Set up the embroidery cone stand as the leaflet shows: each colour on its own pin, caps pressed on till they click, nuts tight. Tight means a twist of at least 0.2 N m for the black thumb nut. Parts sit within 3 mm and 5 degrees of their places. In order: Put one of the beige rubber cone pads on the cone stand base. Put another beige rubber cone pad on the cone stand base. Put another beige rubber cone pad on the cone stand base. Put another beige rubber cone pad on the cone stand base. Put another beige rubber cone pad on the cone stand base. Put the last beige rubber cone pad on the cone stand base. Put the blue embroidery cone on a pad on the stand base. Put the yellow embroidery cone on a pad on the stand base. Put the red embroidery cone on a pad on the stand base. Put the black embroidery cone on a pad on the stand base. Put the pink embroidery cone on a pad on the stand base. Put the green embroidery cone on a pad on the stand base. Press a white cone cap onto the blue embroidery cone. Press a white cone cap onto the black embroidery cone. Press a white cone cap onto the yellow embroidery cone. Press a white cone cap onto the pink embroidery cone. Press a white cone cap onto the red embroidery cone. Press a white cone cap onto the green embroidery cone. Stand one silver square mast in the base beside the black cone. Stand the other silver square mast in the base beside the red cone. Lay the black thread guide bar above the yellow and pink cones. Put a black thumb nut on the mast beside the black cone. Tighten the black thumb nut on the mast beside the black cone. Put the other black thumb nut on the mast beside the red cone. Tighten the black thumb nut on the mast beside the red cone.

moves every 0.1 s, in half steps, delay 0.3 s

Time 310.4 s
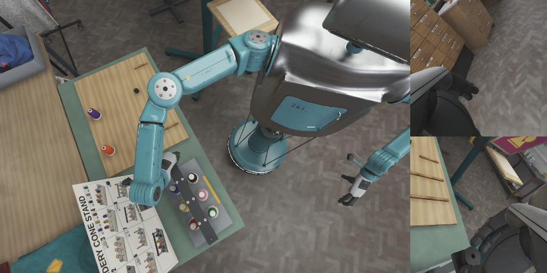C573 R466690277500600500534500594030t515524625i522570626m504570625e472623318 L657741260500600500527500596096t515512623i521394624m504394625e716670329

R498500501500510500500t500509500i500490500m500492500
R498500501500518500500t500511500i500493500m500488500
R498500501500526500500t500501499i499497499m500496500
R498502501500532500500t501506498i499494498m501502499
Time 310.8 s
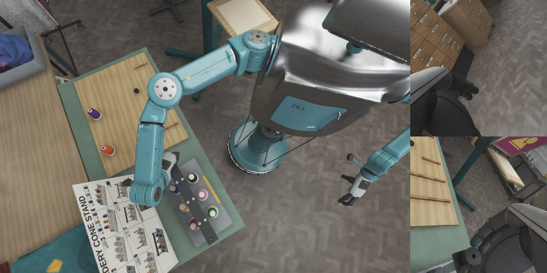C573 R466690277500600500535500594027t515526625i522567626m504568625e472623318 L657741260500600500527500596096t515512623i521394624m504394625e716670329

R500504500500540500500t502512496i499492497m501501498
R500502500500566500500e489504520
R500500500500592500500t503513497i499491497m500497499
R501500502498606501500
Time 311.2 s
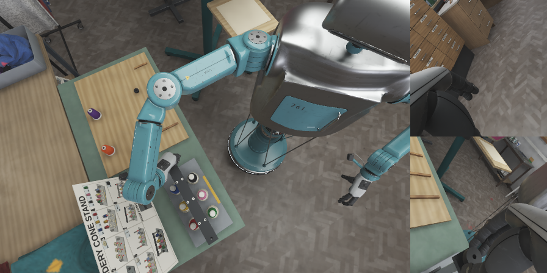C573 R465690277500600500553500585021t514528625i521564626m504564625e472624318 L657741260500600500527500596096t515512623i521394624m504394625e716670329

R501500502498608501500t503513496i499490497e466496576
R500500500500608500500t503514496
R502502499499608498500t504516496i499489497m500496499
R500502500497608499500i499488497
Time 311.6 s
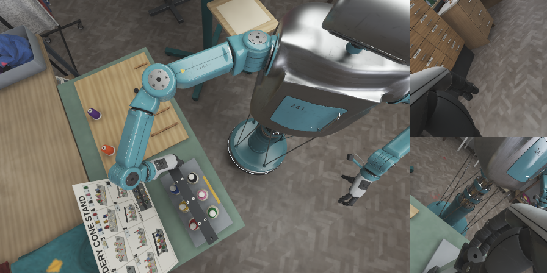C573 R466690277499600500594501533020t514529624i521564625m504564625e468626326 L657741260500600500527500596096t515512623i521394624m504394625e716670329

R498502501498608501500
R500502500498606501500t503516495
R500502500498602501500
R500502500498594501500
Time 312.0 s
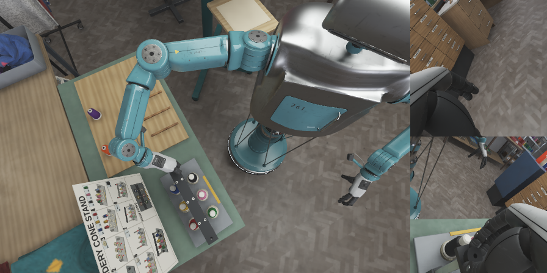C573 R466690277500600501590501457020t515530624i521564626m504564625e462626347 L657741260500600500527500596096t515512623i521394624m504394625e716670329

R500502500500588500500
R500502500500584500500
R502502499500582500500
R502502499498580501500
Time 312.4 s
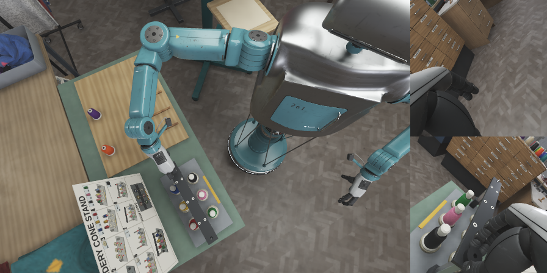C573 R466690277499600501539501408019t515530624i521564626m504564625e462628366 L657741260500600500527500596096t515512623i521394624m504394625e716670329

R500502500500582500500
R499502498500588500500
R499500498500592500500
R499500498498600501500e491478430 Le501500502
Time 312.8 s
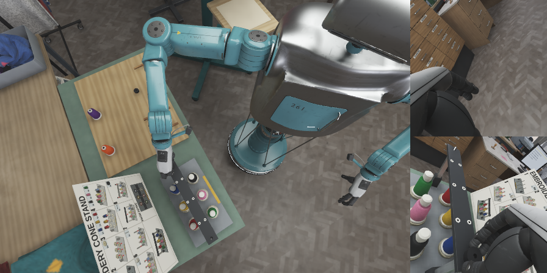C573 R466690277500600501481501402019t515530624i521564626m504564625e463630372 L657741260500600500527500596096t515512623i521394624m504394625e716670329

R497500497498606501500
R497500497501610502500
R497502499503610501500
R500500500503608501500e516482392
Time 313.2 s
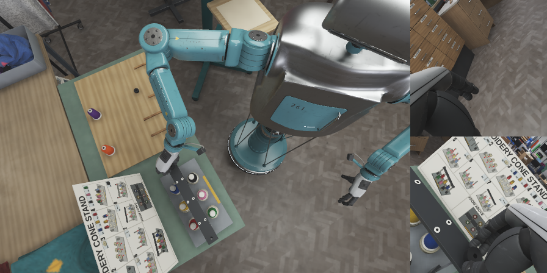C573 R466690277500600500423500436019t515530624i521564626m504564625e462628363 L657741260500600500527500596096t515512623i521394624m504394625e716670329

R500500500502608499500
R498500501500610500500e525496413
R498502501500610500500
R498502501500608500500e525506437
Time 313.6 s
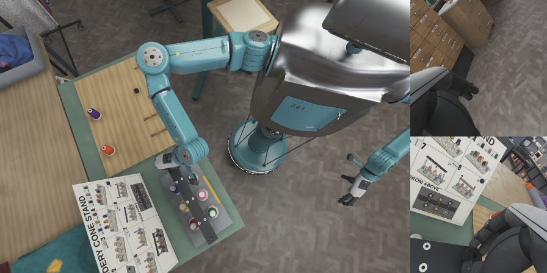C573 R466690277500600500400500510019t515530624i521564626m504564625e463623341 L657741260500600500527500596096t515512623i521394624m504394625e716670329

R500502500502594499500e523498448
R500500500501554502500
R500500500501518502500
hold
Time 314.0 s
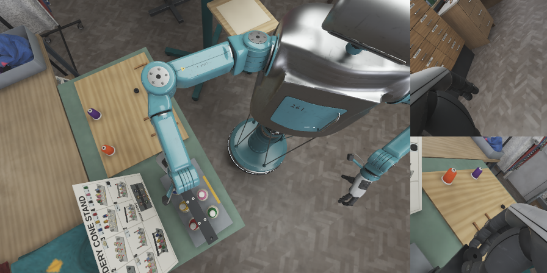C573 R465690277500600500437500578019t515530624i521564626m504564625e468623326 L657741260500600500527500596096t515512623i521394624m504394625e716670329

hold
R500500500499494498500t501510497i500492497m500498499
R500500500499490498500t500502500i500498500m500499500
R500500500500478500500t500499500i500501500m500501500
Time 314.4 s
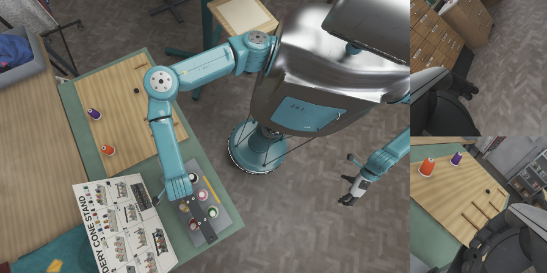C573 R465690277499600501450499587019t515530624i521564626m504564625e470623322 L657741260500600500527500596096t515512623i521394624m504394625e716670329

R500498500500464500500t500499500i500502500m500502500e495488513
R500500500500436500500t500499500i500502500m500503500
R500500500500408500500t500498500i500502500m500503500
R503502501500394500500t500496500i500504500m500503500
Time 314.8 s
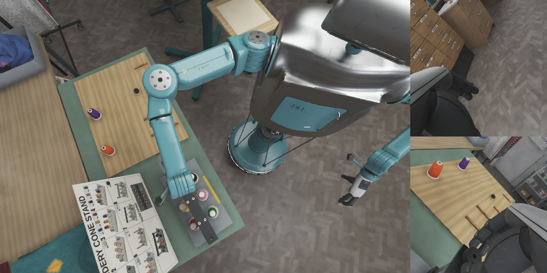C573 R466690277500600500440500580022t515528625i521565626m504565625e470622323 L657741260500600500527500596096t515512623i521394624m504394625e716670329

R503500501500394500500e475498577
R501500502500394500500t500498500i500504500
R502500499499394498500i500501500
R501502502499394498500t500501500i500500499
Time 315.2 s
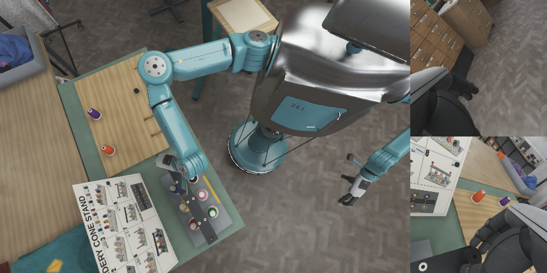C573 R466690277500600501403500526029t515525625i521568626m504568625e466621332 L657741260500600500527500596096t515512623i521394624m504394625e716670329

R499500503499392498500
R499500503500392500500
R498500501500394500500
R498502501499404498500
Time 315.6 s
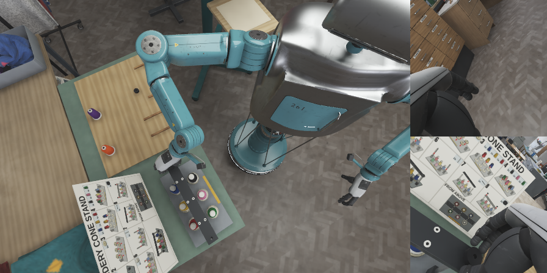C573 R466690277500600501413500451031t515524625i521570626m504569625e462624353 L657741260500600500527500596096t515512623i521394624m504394625e716670329

R498502501499414498500
R497500499499418498500i500499500
R497498499499420498500
R497498499499420498500
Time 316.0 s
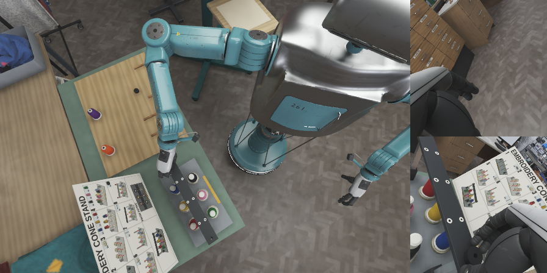C573 R466691277499600501469501405030t515525625i521570625m504569625e463629370 L657741260500600500527500596096t515512623i521394624m504394625e716670329

R498500501500418500500
R498500501500412500500
R500498500500406500500
R500500500499400498500
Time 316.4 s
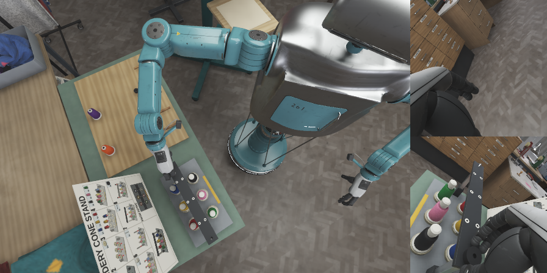C573 R466690277500600501519501402030t515525625i521569625m504569625e463629370 L657741260500600500527500596096t515512623i521394624m504394625e716670329

R499500498499396498500
R501500497500392500500e509492391
R502500499501392502500
R500498500503392501500
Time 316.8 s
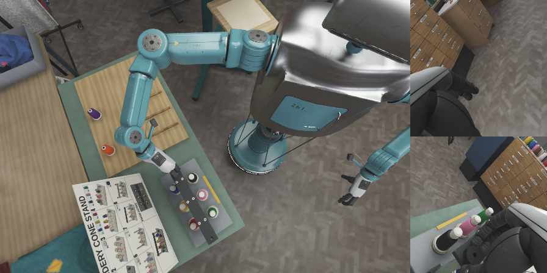C573 R465690277500600500582500443030t515525625i521569625m504569625e462627357 L657741260500600500527500596096t515512623i521394624m504394625e716670329

R500500500503392501500e532496399
R500500500501392502500
R500500500501408502500
R500500500503448503500
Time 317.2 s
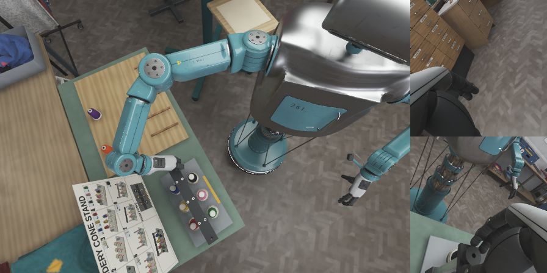C573 R466690277501600499598500517030t515525625i521569625m504569625e465626335 L657741260500600500527500596096t515512623i521394624m504394625e716670329

R498500501503482503500
hold
hold
R500502500500504500500t500505500i500496500m500496500
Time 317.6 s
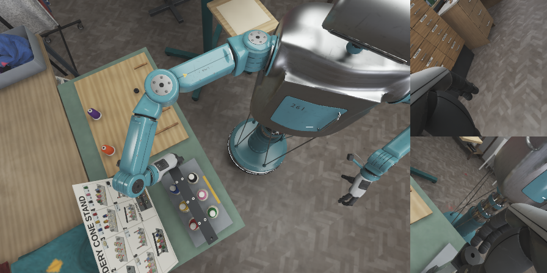C573 R466690277500600500577500564030t515525625i521569625m504569625e470626322 L657741260500600500527500596096t515512623i521394624m504394625e716670329

R499502503500508500500
R499502503500512500500t500505500i500496500m500495500
R500500500500514500500t500500499i500496500m500495500
R500500500500516500500i500501500m500495500
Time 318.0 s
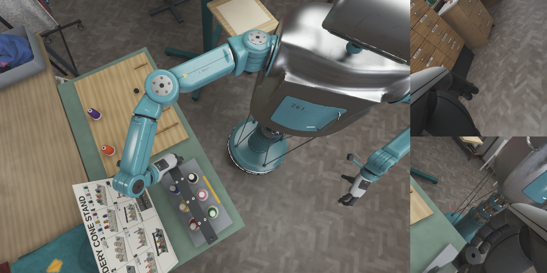C573 R466690277500600500577500563026t515527625i521567625m504567625e470626322 L657741260500600500527500596096t515512623i521394624m504394625e716670329

R498500501500518500500t500502500i500499500m501500500
R498500501498522501500t502515497i499493498m501499499
R500502500498528501500t503524493i499486496m501495497e491494519
R501502502500556500500t503520494i499488496
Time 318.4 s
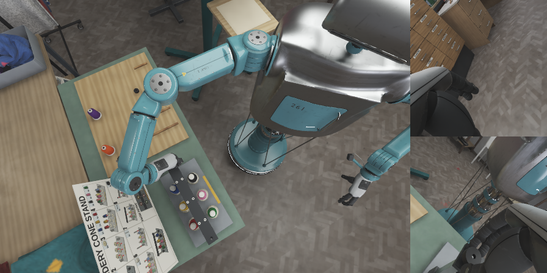C573 R466690277500600500584500555023t515526624i521565625m504563626e469626323 L657741260500600500527500596096t515512623i521394624m504394625e716670329

R501502502500586500500t503521493i499486496m500492497
R499502503500602500500t503522492i499486495
R499500503500606500500t504525491i499484495m500491497e476498604
R500502500500606500500t505528489i499482493m500490496
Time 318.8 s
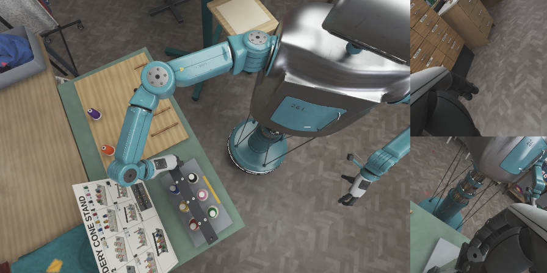C573 R466690277499600500597500525019t514530624i521564625m504564625e467626329 L657741260500600500527500596096t515512623i521394624m504394625e716670329

R500502500497606499500t505529489i499481493
R500502500498604501500
R500502500498602501500t504529488m501490496
R500502500498594501500
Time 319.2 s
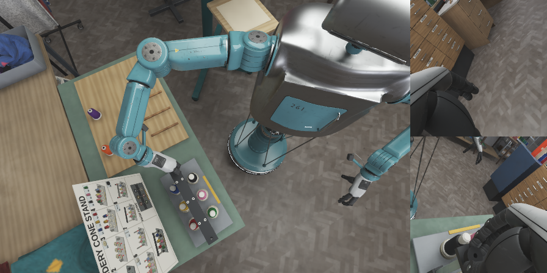C573 R466690277499600501587501451018t514531624i521564625m503564625e462626349 L657741260500600500527500596096t515512623i521394624m504394625e716670329

R500502500498586501500
R500504500500582500500
R500504500499580498500
R498504501500580500500
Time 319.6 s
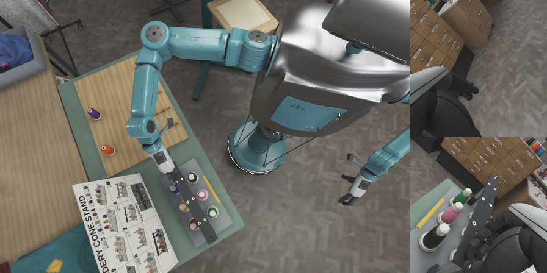C573 R466690277499600501535501406018t515531624i522564625m504564625e462629367 L657741260500600500527500596096t515512623i521394624m504394625e716670329

R498502501498580501500
R498502501498580501500
R500502500500574500500
R500502500501562502500
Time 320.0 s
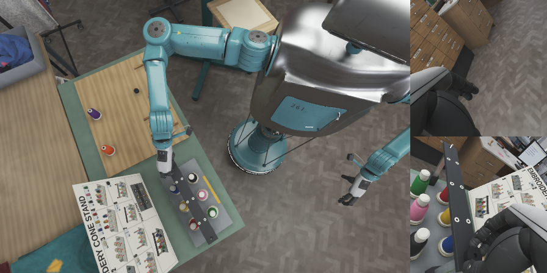C573 R466690277500600501477501403018t515531624i522564625m504564625e463630372 L657741260500600500527500596096t515512623i521394624m504394625e716670329

R498502501501550502500t505527489e493488459
R498502501500542500500t505526490i498482494
R497502499500538500500t505527489i498482493
R498502501502532499500t503520493i498486495m501492497
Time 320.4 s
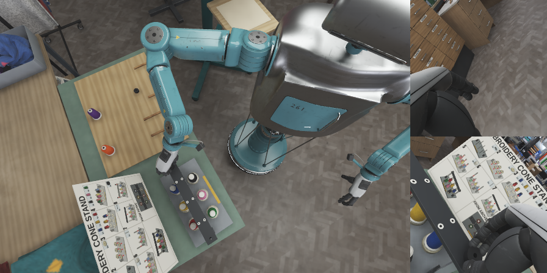C573 R466690277499600500434500425018t515531624i522564625m504564625e462629366 L657741260500600500527500596096t515512623i521394624m504394625e716670329

R498502501502530499500t503522492i499485495
R498502501500528500500t503525490i499483494m501491496e498488470
R500502500500528500500t504528489i499481493m500490496
R498502501500530500500
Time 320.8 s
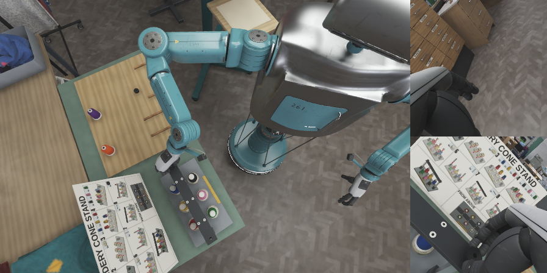C573 R466690277500600500418500442018t515531624i521564625m504564625e462627359 L657741260500600500527500596096t515512623i521394624m504394625e716670329

R498502501502530499500
R499502503502528499500
R499502503500528500500
R499502503500528500500
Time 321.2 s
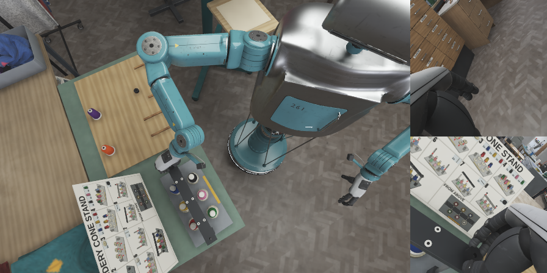C573 R466690277500600500407500463018t515531624i522564625m504564625e462625353 L657741260500600500527500596096t515512623i521394624m504394625e716670329

R498502501501530502500
R498500501501530502500
R499500503500528500500
R499500503502528499500
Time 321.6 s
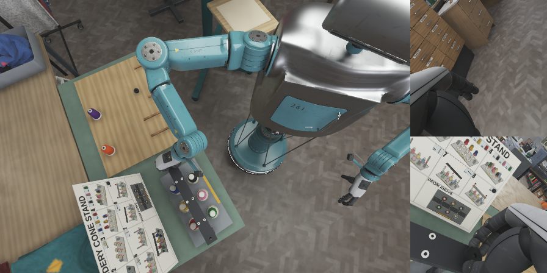C573 R466690277500600500402500483018t514531624i522564625m504564625e462625347 L657741260500600500527500596096t515512623i521394624m504394625e716670329

R499500503502524499500t507528489m501489496
R499500503500516500500
R499500503500512500500
R499500503500510500500
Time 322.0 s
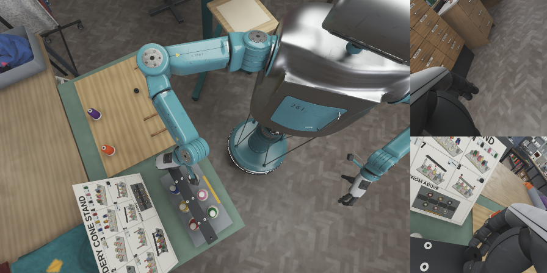C573 R466690277500600500400500501018t513531624i522564625m504564625e463624342 L657741260500600500527500596096t515512623i521394624m504394625e716670329

R498502501500510500500
R498502501500510500500t508529489m501489495
R499500503500510500500
R499500503500510500500
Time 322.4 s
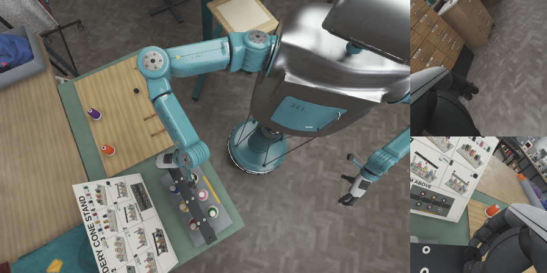C573 R466690277499600500401499511018t513531624i523563625m504564625e464624339 L657741260500600500527500596096t515512623i521394624m504394625e716670329

R498502501500510500500t510529488m500489495
R498502501502510499500
R499502503501510497500
R499502503499510498500e504494489
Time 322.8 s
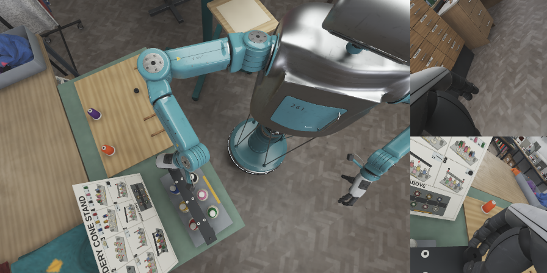C573 R466690277499600500402499518018t513530624i523563625m505564625e464624337 L657741260500600500527500596096t515512623i521394624m504394625e716670329

R498502501500510500500
R498502501500510500500
R499502503500510500500
R499502503500510500500
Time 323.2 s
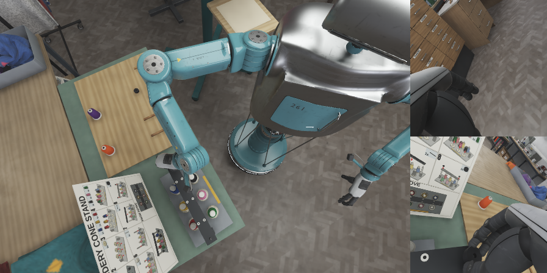C573 R466690277500600500403500525018t513530624i523563625m504563625e465624336 L657741260500600500527500596096t515512623i521394624m504394625e716670329

R498502501500512500500
R498502501500512500500t511529488i497482493
R498502501500510500500
R499502503500510500500
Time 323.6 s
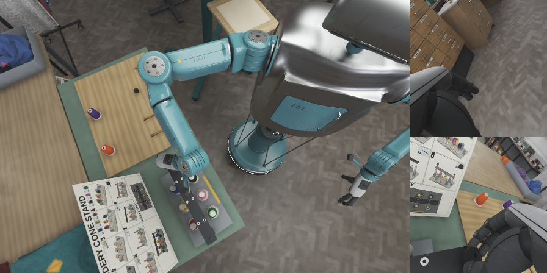C573 R466690277500600500405500531018t513530624i523563625m504563625e465623334 L657741260500600500527500596096t515512623i521394624m504394625e716670329

R499502503502510499500
R499502503502510499500
R498502501500510500500
R499502503500510500500
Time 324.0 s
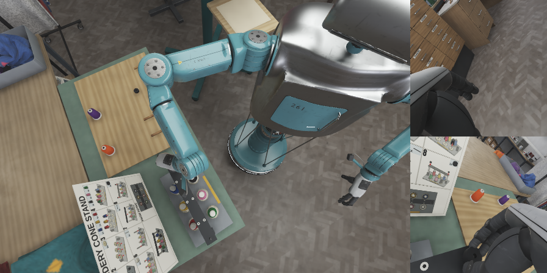C573 R466690277499600500408499538018t514530624i521563625m504563625e465624333 L657741260500600500527500596096t515512623i521394624m504394625e716670329

R501502502499508498500
hold
hold
Rt508520494i499488496m500493498
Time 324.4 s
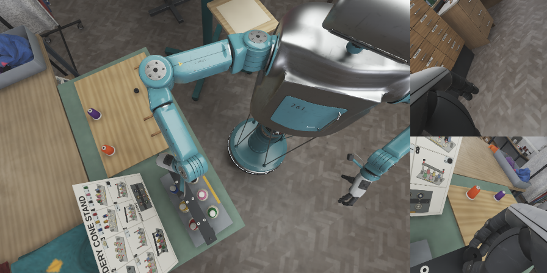C573 R466690277499600500410499544018t514530624i521563625m504563625e466624331 L657741260500600500527500596096t515512623i521394624m504394625e716670329

Rt502505499i500497499m500498499
Rt500499500i500501500m500501500
Rt500499500i500502500m500502500
Rt501499500i499502500m500502500
Rt501498500i500502500m500503500
Rt501493499i500507500m500507500
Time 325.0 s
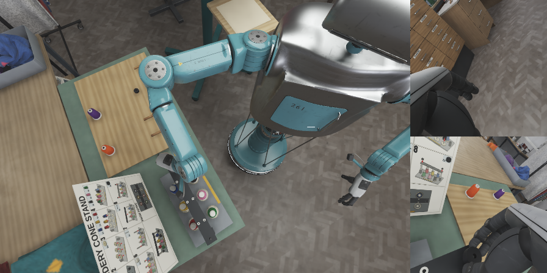C573 R466691277500600500411500545021t513528624i522565625m504564625e466624331 L657741260500600500527500596096t515512623i521394624m504394625e716670329

Rt501488499i500512500m500511500
Rt501491500i499509500m500508500
Ri499504500m501505500
Rt501499500
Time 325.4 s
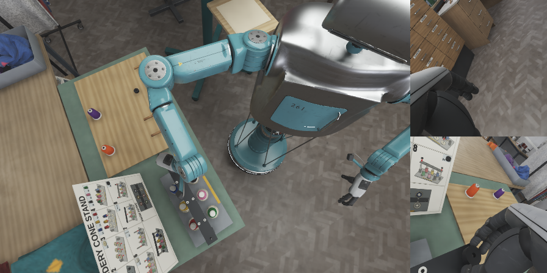C573 R466691277500600500411500545031t514524624i522570625m503569625e466624331 L657741260500600500527500596096t515512623i521394624m504394625e716670329

hold
R500494500t500501500
R498476501
R495458509500502500500
R483446527500506500500
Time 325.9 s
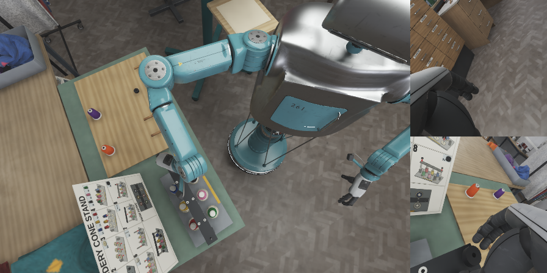C573 R466691277500600500411500545045t515517624i521576625m504576625e466624331 L657741260500600500527500596096t515512623i521394624m504394625e716670329

R469450549500508500500
R455482572502506499500
R448514586502506499500
R447532593500506500500
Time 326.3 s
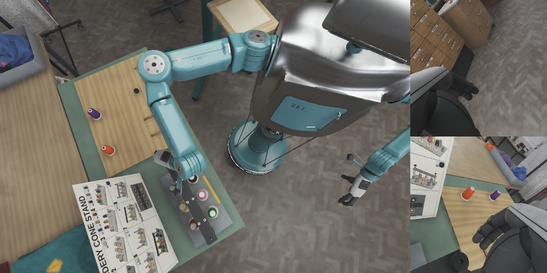C573 R465685278500600500411500546044t515517624i521576625m504576625e465622335 L657741260500600500527500596096t515512623i521394624m504394625e716670329

R450536594501506502500
R450534594501506502500
R446532591500506500500
R443532590500506500500
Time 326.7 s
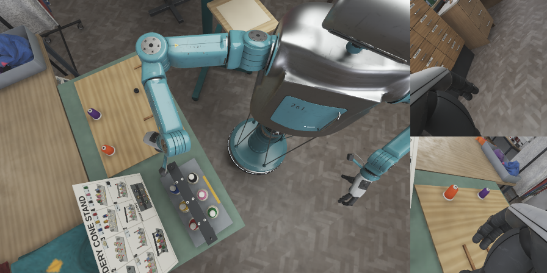C573 R454683296500600500414500551044t515517624i521576625m504576625e462625354 L657741260500600500527500596096t515512623i521394624m504394625e716670329

R443534590500506500500e525526587
R444536592500506500500
R444536592500508500500
R445534594501508502500
